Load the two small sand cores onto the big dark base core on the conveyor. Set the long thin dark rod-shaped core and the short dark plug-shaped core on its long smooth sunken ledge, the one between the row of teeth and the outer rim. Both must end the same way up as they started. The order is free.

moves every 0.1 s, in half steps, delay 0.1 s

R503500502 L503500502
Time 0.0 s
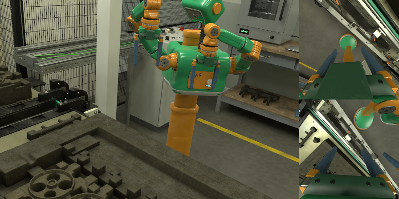C524 R511591542500600500599500513080e496556584 L570612537501600500401501488080e615570550

R502500501500502500500
R495500496497508500500
R485504486492520501500e482514494 L500500503
R475506473486532499500e470526487
R465508460481546495500e464536484
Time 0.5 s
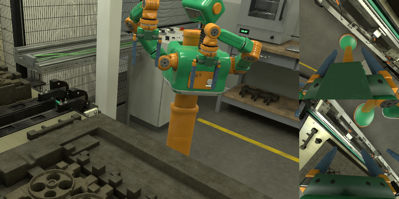C524 R508592539500600496600500502080e495558583 L570612537501600500401501488080e615570550

R455510450475562490500e460544484
R446514442471576485500e455556483
R440516437469590478500e454568481
R431518436466602468500e455578483
R419524439466614458500e460588484
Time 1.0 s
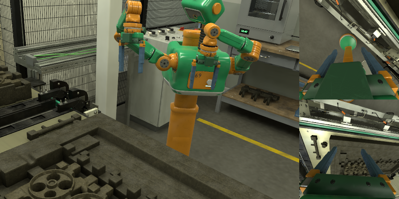C524 R494595523505595470577478441080e484571578 L569612537501600500401501488080e615570550

R408532446470622448500e467594487
R399544457473628441500e475598486
R397558473478630434500
R396572490483628434500
R404580506489620436500
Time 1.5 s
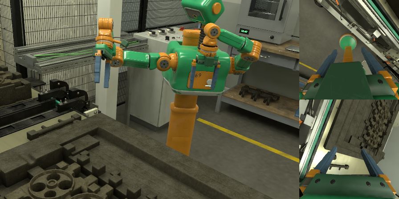C524 R467607511504582443462448424080e476596575 L569612537501600500401501488080e615570550

R414588519493614438500
R429588528496600446500e512570507
R444580535500586454500
R460568535504568465500
R476548527503546477500
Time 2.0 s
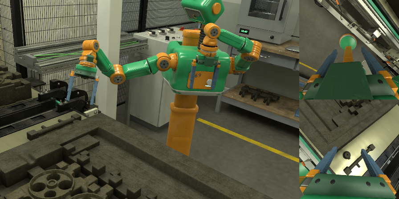C524 R447630516493580441401487494080e478617576 L569612537501600500401501488080e615570550

R489526517503526490500
hold
hold
R503498502500500500500
hold
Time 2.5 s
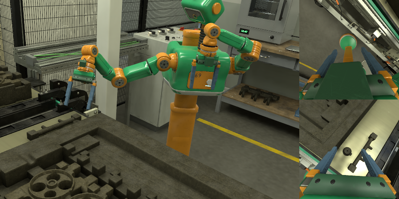C524 R445635519490582443401495511080e480621576 L570612537501600500401501488080e615570550

R502502501500500500466
R502510501500500500500
R503520500498502499500
R504534495497502495500
R504544495498502493500
R502546497498502496500
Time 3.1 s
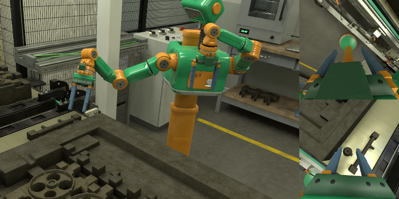C524 R445639518491581442401498512046e481624576 L569612537501600500401501488080e615570550

R502544497498502499500
R503538500
R503532500
R502524501
R502514501
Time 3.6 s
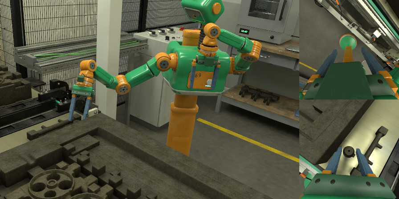C524 R445651516492581442401500513046e485630577 L569612537501600500401501488080e615570550

hold
R503500502
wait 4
R503498502
hold
R502498504
hold
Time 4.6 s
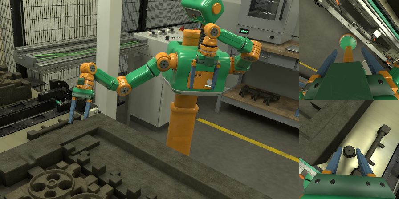C524 R445653516492581442401500513046e485631577 L569612537501600500401501488080e615570550

R503498502
R503498502500500500497
hold
R502498501500500500497
hold
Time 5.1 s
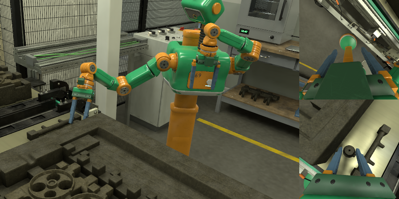C524 R445653517492581442401500513040e485631577 L569612537501600500401501488080e615570550

R503498502500500500497
hold
R502500504500500500497
hold
R502498501500500500497
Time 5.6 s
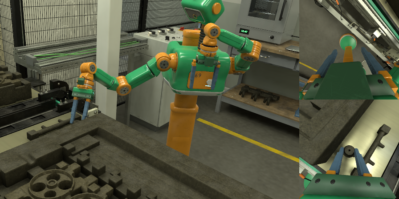C524 R445653517492581442401500513034e485631577 L569612537501600500401501488080e615570550

hold
R503498502500500500497
hold
R503498502497500500497
hold
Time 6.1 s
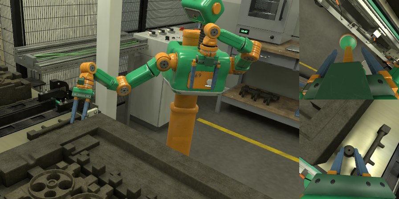C524 R445653517493581442401500513031e485631577 L569612537501600500401501488080e615570550

R500498503500500500500
hold
hold
R503488502
R503474502
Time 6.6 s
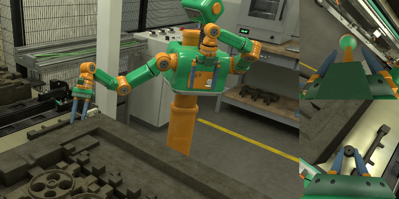C524 R445653517493581442401500513031e485631577 L569612537501600500401501488080e615570550

R502454504
R500434503
R500420500
R504414495e474440495
R514424483
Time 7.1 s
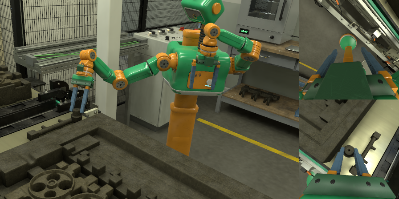C524 R445637517492581442401500513031e481623575 L569612537501600500401501488080e615570550

R525442469
R539464447
R550482433497498500497
R548494436
R542500446e504492475
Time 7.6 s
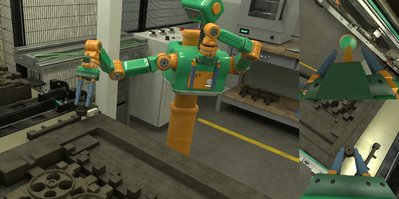C524 R454626504492582443401499513031e477611572 L569612537501600500401501488080e615570550

R538500451e518514451
R546500442e532524431
R558500423e543516417
R565498414497496500500e551506415
R568498413e555498424
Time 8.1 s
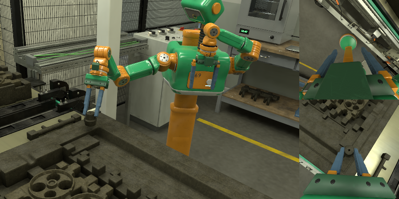C524 R465627487493582443401500513031e483612558 L569612537501600500401501488080e615570550

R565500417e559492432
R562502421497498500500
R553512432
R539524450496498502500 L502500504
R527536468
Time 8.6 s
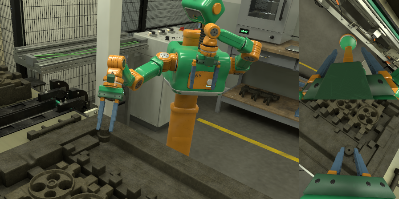C524 R480628466494582443401500511030e498609541 L570612537501600500401501488080e615569550

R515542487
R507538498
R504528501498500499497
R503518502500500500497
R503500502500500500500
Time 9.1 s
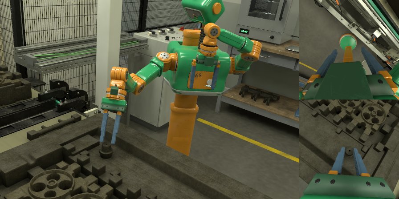C524 R482636462493580441401500511025e500613540 L570612537501600500401501488080e615569550

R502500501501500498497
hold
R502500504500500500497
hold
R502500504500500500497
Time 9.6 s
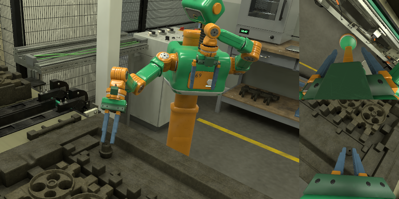C524 R483636462493580441401500511020e500613540 L570612537501600500401501488080e615570550

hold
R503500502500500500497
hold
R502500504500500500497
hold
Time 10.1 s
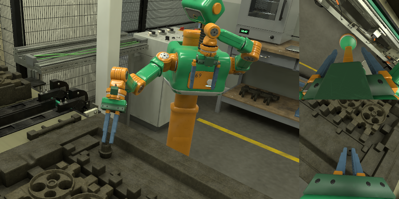C524 R483636462494580441401500511011e500613540 L569612537501600500401501488080e615570550

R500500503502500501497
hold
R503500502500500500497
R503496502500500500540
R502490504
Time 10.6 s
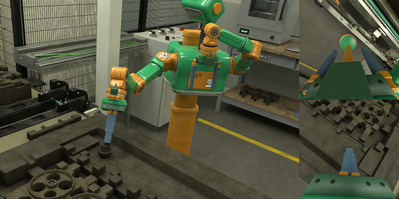C524 R483636462494581441401500511000e500613540 L570612537501600500401501488080e615570550

R501478506
R500462510499500502500
R492456519498502503500
R477460533499506504500
R460472545499510507500
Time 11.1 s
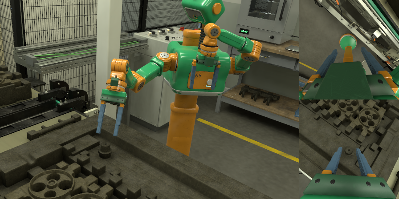C524 R481628465492580441401498512046e500610540 L570612537501600500401501488080e615569550

R444490558500514510500
R434502571502518514500
R428508576502518514503
R427510577502518514497e483534532
R427510577503518515500e497536523
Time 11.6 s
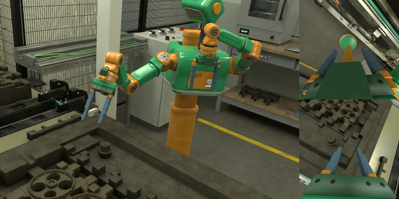C524 R464627481475578442404488525047e493617547 L569612537501600501401501488080e615570550

R427510580503520515500e505534517
R428510578503520515500e502530517
R425510579505520517500
R425510579505520517500
R428510578502520517497
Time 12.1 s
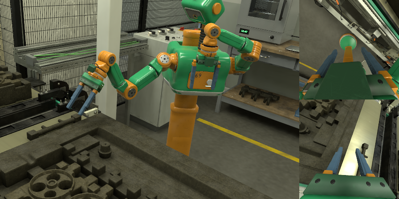C524 R444629501456574449412476541043e492626554 L570612537501600501401501488080e615570550

R432514574502520517500
R441522563502518514500
R455534548503516512500
R468542531504514511495
R482546516502510507500
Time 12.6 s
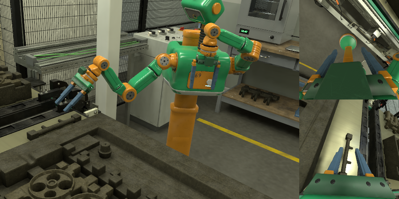C524 R428636517440567457423465553035e492633563 L569612537501600500401501488080e615570550

R491544508501508506500
R498532503
R500520503
R502508504502502501500
hold
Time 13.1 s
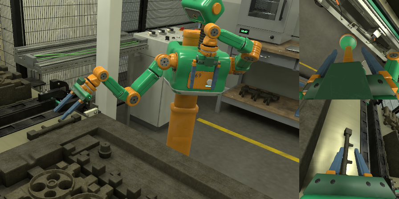C524 R426645518436566460426463556035e496639565 L570612537501600500401501488080e615570550

hold
R502506501
R502514501e513504490
R503524502503502500500e521506483
R504532501504504498500
